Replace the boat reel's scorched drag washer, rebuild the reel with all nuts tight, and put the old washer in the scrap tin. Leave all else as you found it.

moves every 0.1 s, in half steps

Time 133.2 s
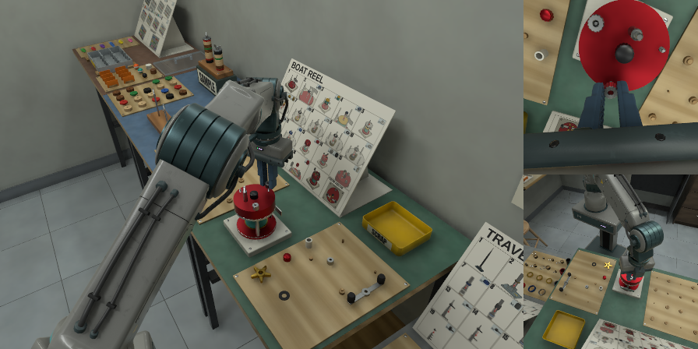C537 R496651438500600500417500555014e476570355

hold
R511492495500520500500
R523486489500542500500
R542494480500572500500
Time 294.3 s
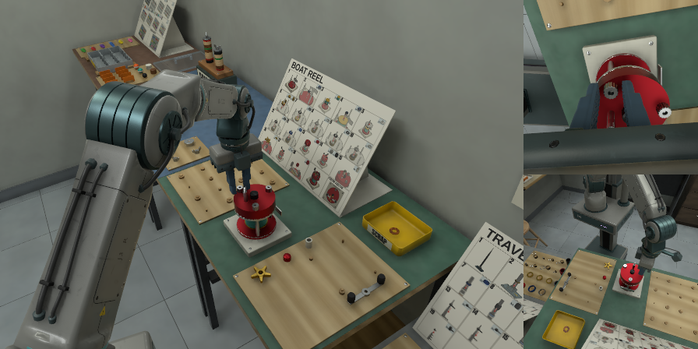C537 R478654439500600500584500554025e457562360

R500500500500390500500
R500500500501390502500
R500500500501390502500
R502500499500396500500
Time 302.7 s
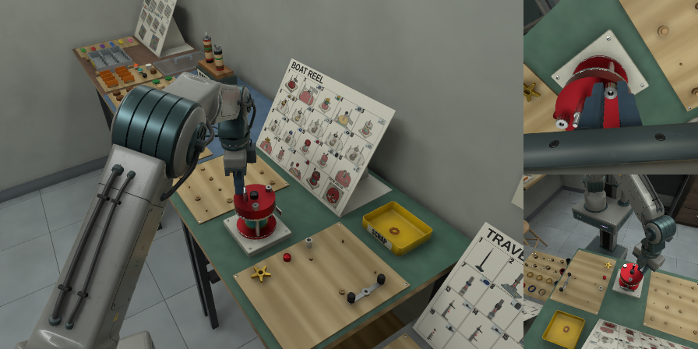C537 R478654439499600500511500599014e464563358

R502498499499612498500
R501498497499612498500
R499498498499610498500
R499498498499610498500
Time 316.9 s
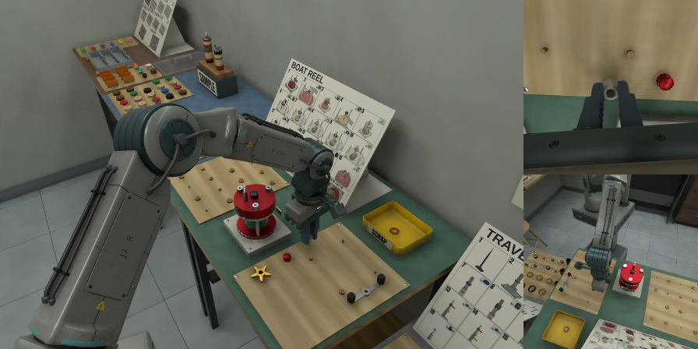C537 R518676417500600500422500437015e459573368

R499458498
R500478500
hold
hold
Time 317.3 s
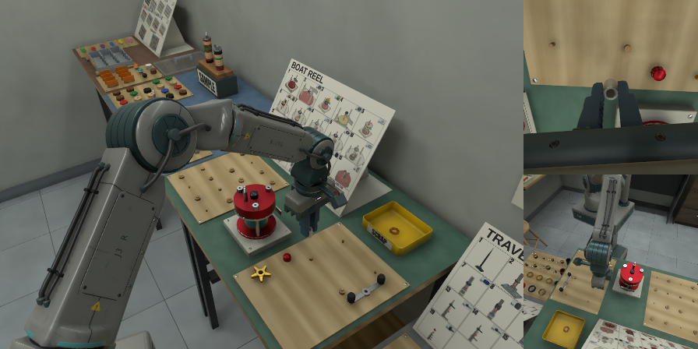C537 R518670417500600500423500437015e458571367

hold
R490482502500488500500
R475464508500472500500
R454440515500450500500
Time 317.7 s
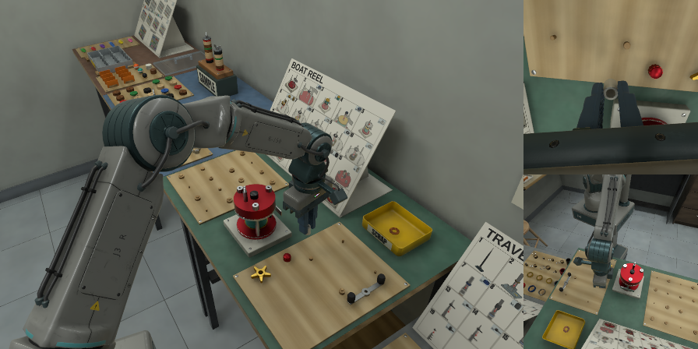C537 R516667418500600500428500430015e456568366

R439426520500432500500
R431416526500420500500
R426416526499416503500
R422420528499412503500
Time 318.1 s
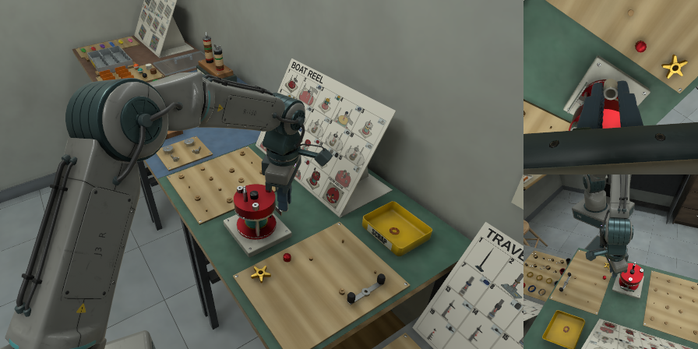C537 R502651422500600500474500404015e450559359

R417428530500408500500
R419440530500410500500
R426454526500418500500e476484487
R447486519499438503500
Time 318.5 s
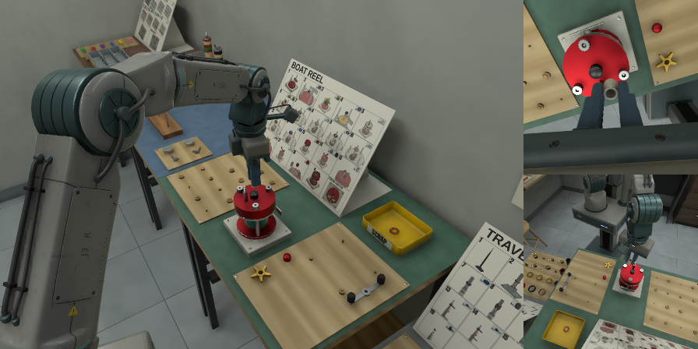C537 R486638428500600500535500406015e445553354

R463512511499460503500
R486520504500482500500
hold
R500500500
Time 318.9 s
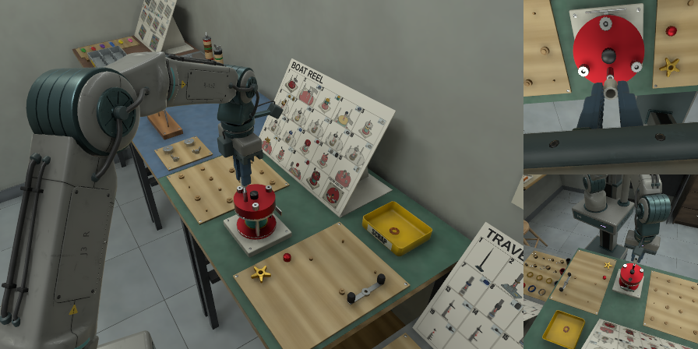C537 R482640430500600500552500415015e444554355

hold
R500500500
hold
R500506500
R500514500
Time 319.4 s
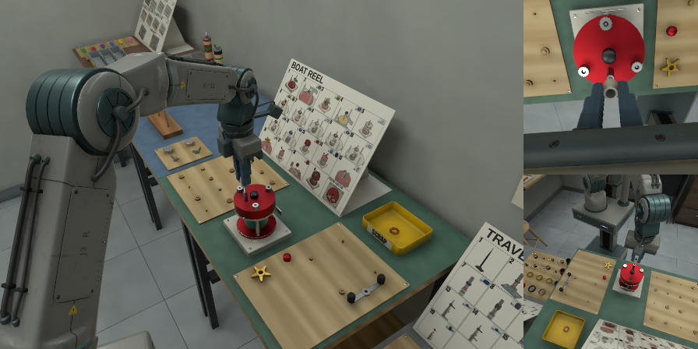C537 R482641430500600500552500414015e444554355

R500520500
R502518499
R501514497
R499512498
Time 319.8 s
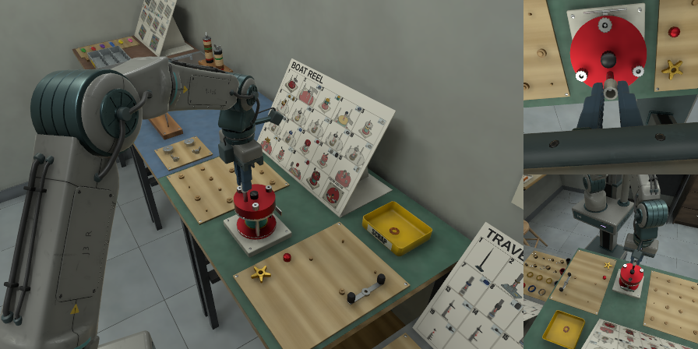C537 R482644430500600500552500414015e445555356

R500518500
R500530500
R500538500
R500532500
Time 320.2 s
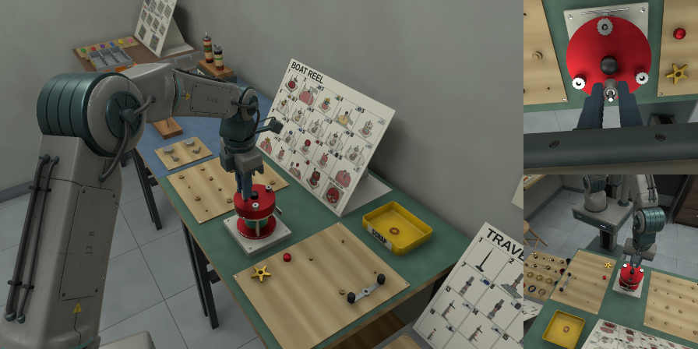C537 R482650430500600500552500414015e445556357

R499524498
R500516500
R500510500
hold
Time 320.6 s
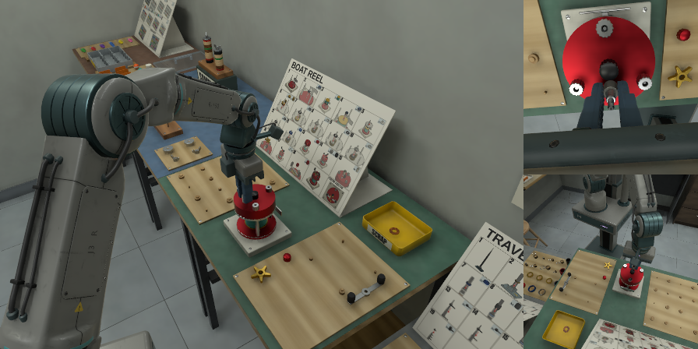C537 R482653430500600500552500414015e446557359

hold
R500500500500500500515
R500498500500500500512
hold
R499494498
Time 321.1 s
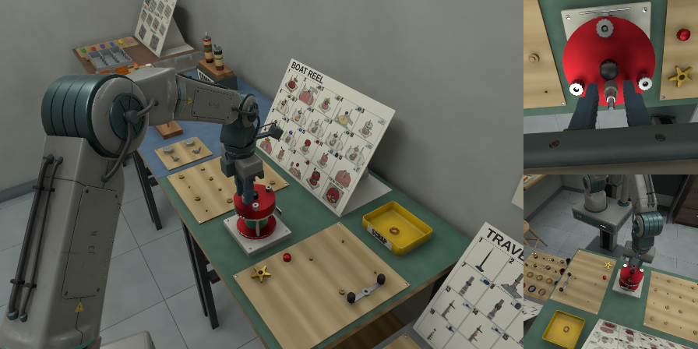C537 R482653430500600500552500414027e446557359

R499484498
R500470500
R502454499
R502446499500498500500
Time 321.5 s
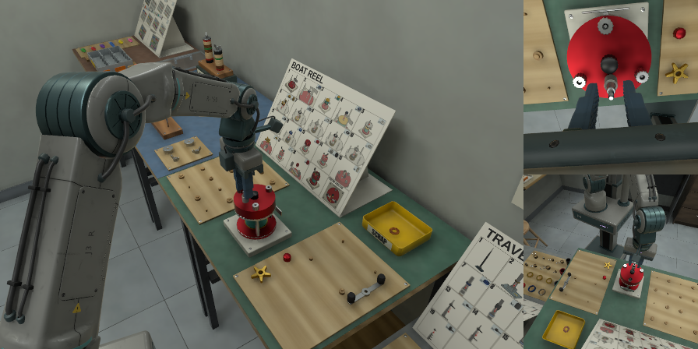C537 R482648430500600500552500414027e445555357

R503452488500486500500
R505464473500468500500
R511490448501440502500
R515518429501414502500
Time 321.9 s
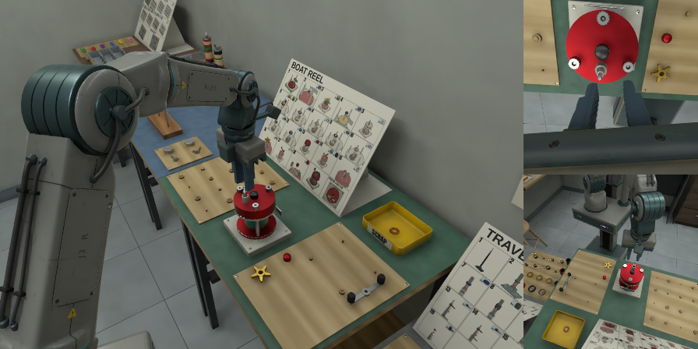C537 R483641425500600500569500428027e446551350

R518550416500402500500
R516570417498400501500
R514582422498404501500
R515582429500410500500e530500484
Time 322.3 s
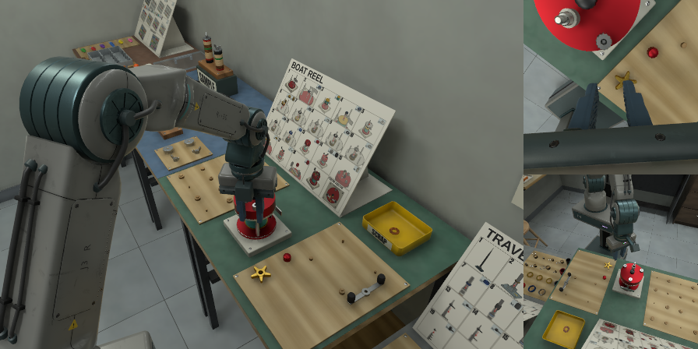C537 R486654408500600500599500489027e452547343

R512574437501424502500e526504490
R509566449501440502500e527506496
R506556466500458500500
R505548478500472500500
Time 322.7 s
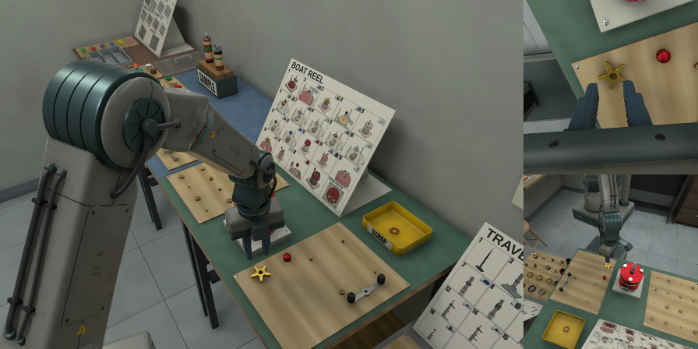C537 R488668398500600500594500533027e458548342

R501538488500486500500
R502528495
R500514500
hold
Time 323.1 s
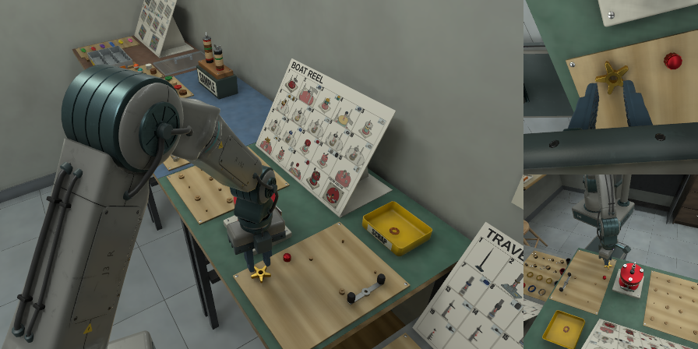C537 R489674396500600500592500539027e460550344

hold
R500500500
R500500500500500500534
hold
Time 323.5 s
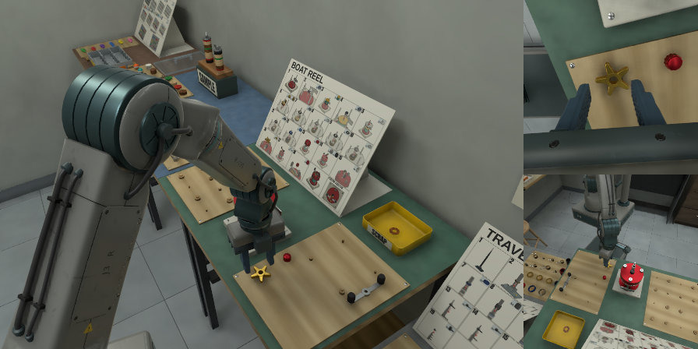C537 R489674396500600500592500539059e460550344

hold
hold
R500504500
R500520500
R500536500
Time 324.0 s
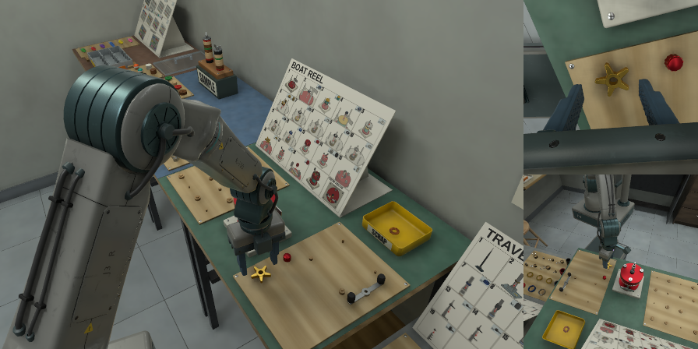C537 R489675396500600500592500539061e461551345

R500538500500502500500
R500528500
R499514498
hold
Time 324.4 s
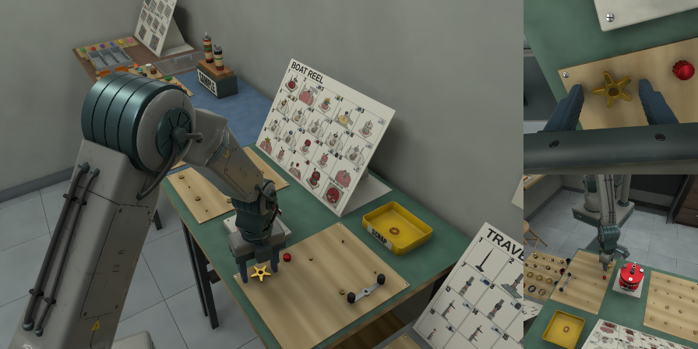C537 R488681396500600500593500538061e462554348

hold
hold
R501500502500500500467
hold
R500500500
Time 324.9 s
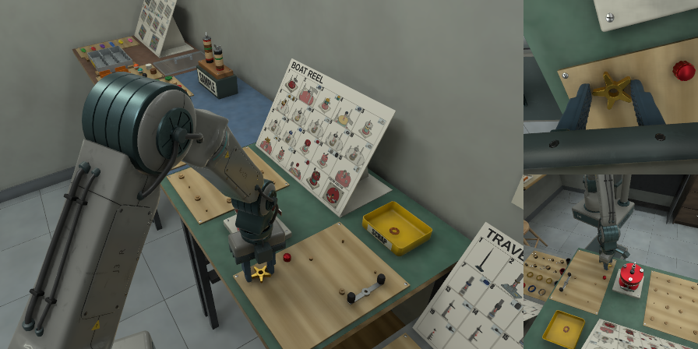C537 R489682397500600500593500538041e462554348

hold
R499492498
R500482500
R500468500
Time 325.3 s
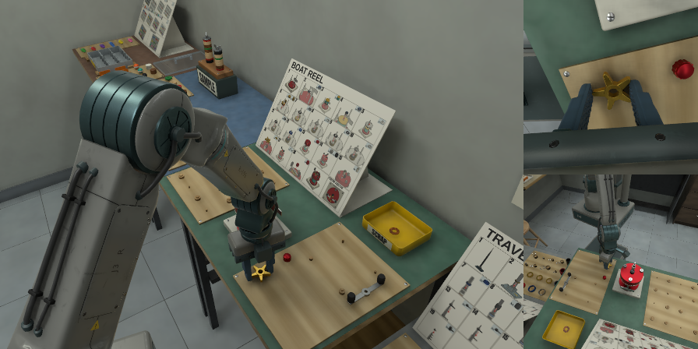C537 R488680396500600500593500538041e462553347

R500454500
R499458498
R499476498
hold
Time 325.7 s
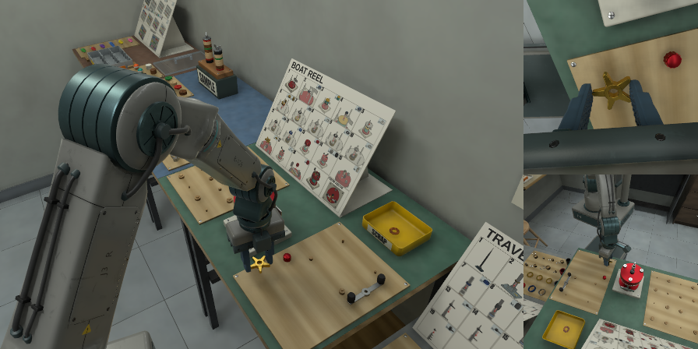C537 R488673396500600500593500538041e460550343

hold
hold
R498472510500482500500
R496444524500462500500
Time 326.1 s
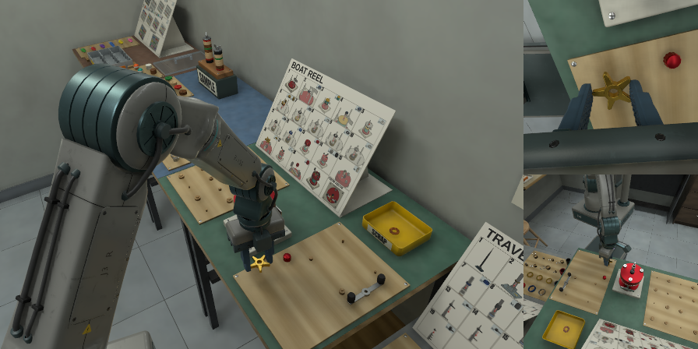C537 R488671397500600500591500542041e460549342

R493418541500436500500
R491412555500414500500
R491410564500400500500
R488412568501394502500
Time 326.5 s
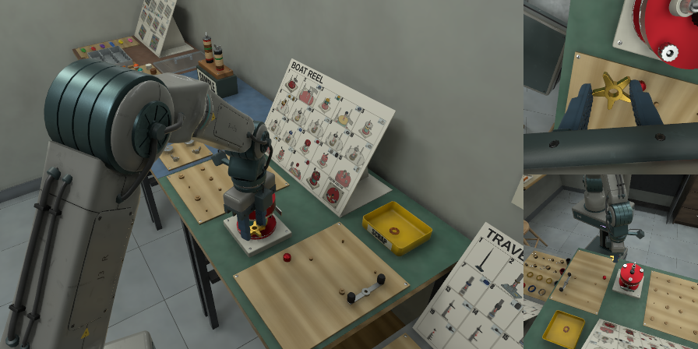C537 R486654407500600500555500584041e459547338

R486424569501392502500
R487440570501390502500e514518520
R487462570501392502500
R487480566500398500500
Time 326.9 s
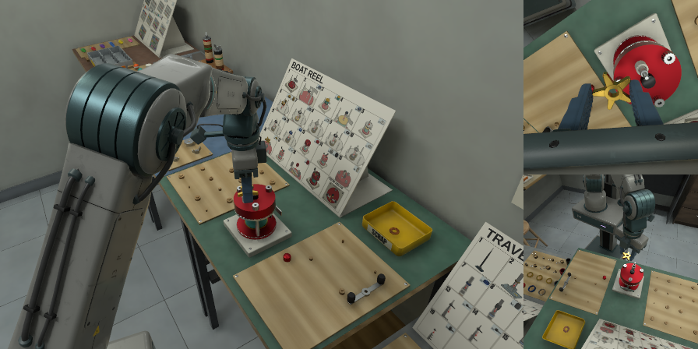C537 R484640421500600500481500598041e463550342

R491504551500420500500
R494520534503444501500
R496518515503472501500
hold
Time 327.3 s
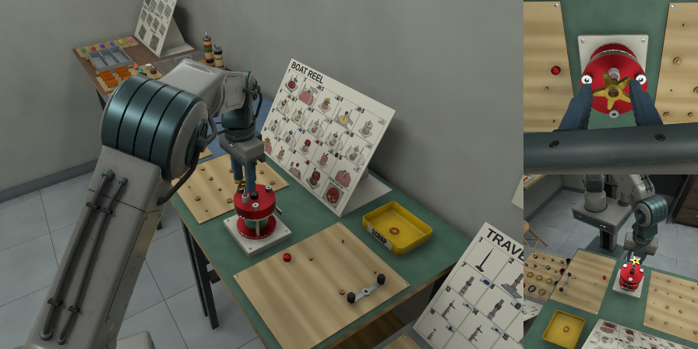C537 R482643429500600500442500581041e466556347

R500500500
hold
hold
R500510500
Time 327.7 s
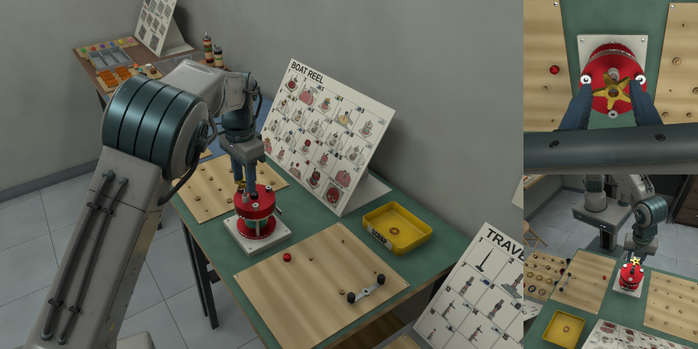C537 R482643429500600500442500581041e466556347

R499518498
R500522500
R500516500
R499512498
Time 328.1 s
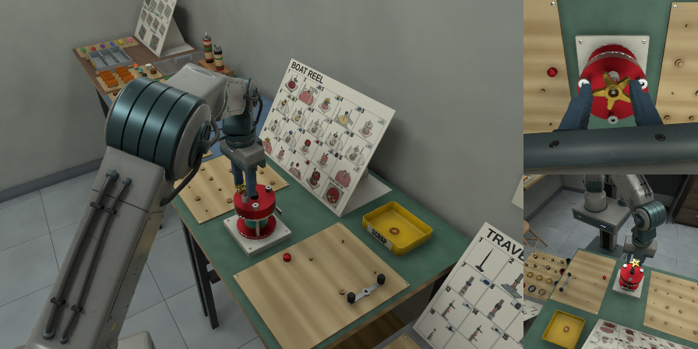C537 R482646429500600500442500581041e467557348

R499512498
R500514500
R500514500
R500512500
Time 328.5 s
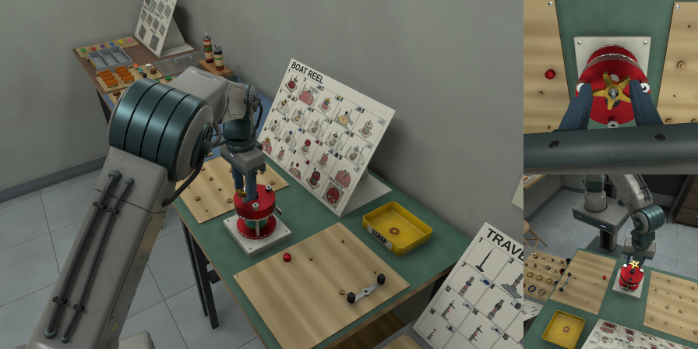C537 R482649429500600500442500581041e468558349

R499506498500506500500
R499506498500544500500
R497506499500586500500
R497506499500610500500
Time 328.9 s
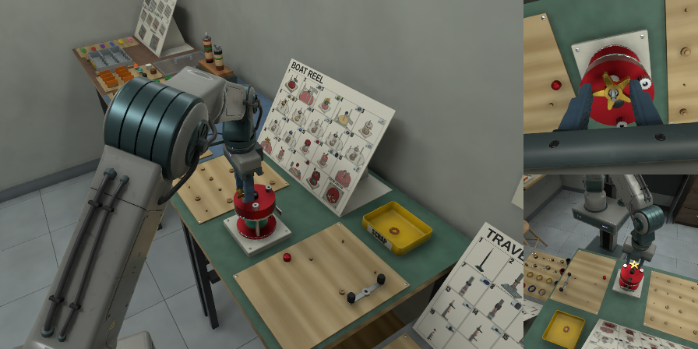C537 R482649429500600501468499595041e466557349

R497506499497614499500
R498506501497614499500
R498506501499616498500
R498506501497616499500
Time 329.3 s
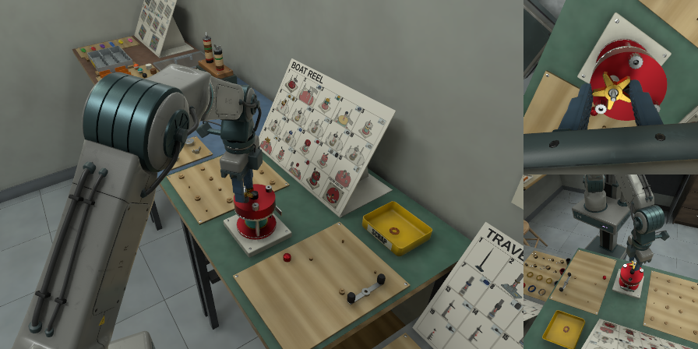C537 R481649429500600501545499589041e460556351

R498506501497616499500
R499506503497614499500e464500517
R499506503497614499500
R499506503497616499500
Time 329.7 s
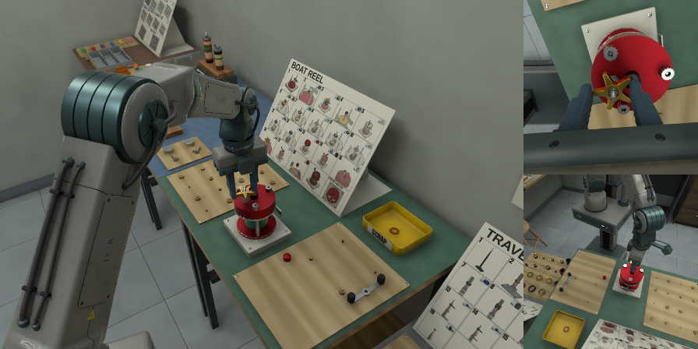C537 R481650430500600501596500529041e453555354

R501506502498616501500
R501506502498616501500
R501506502497616499500
R503506501497616499500
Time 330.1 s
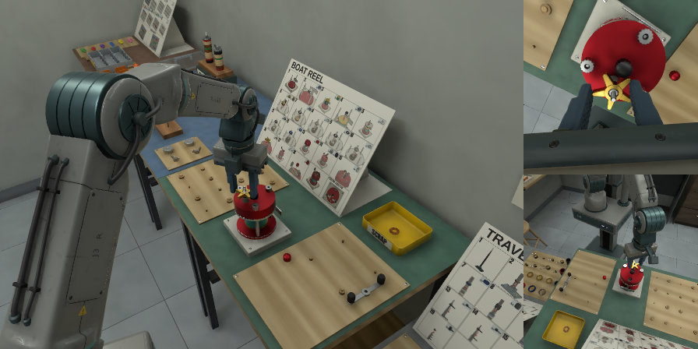C537 R481650430500600501587500451041e448556356

R503506501498614501500
R503506501498614501500
R503506501497616499500
R504506498497616499500e467512520
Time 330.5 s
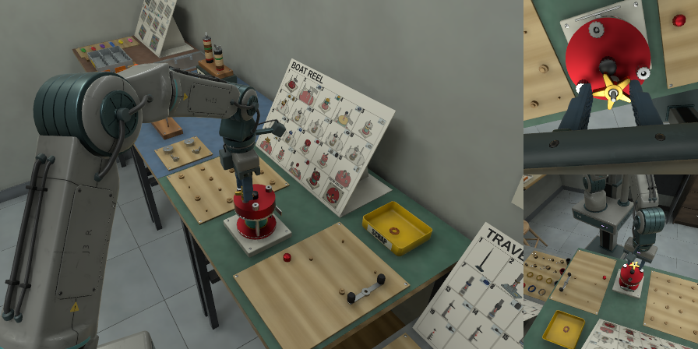C537 R482650431500600501525501403041e443557359

R504506498497614499500
R504506498497614499500
R503506496498616501500
R503506496498616501500
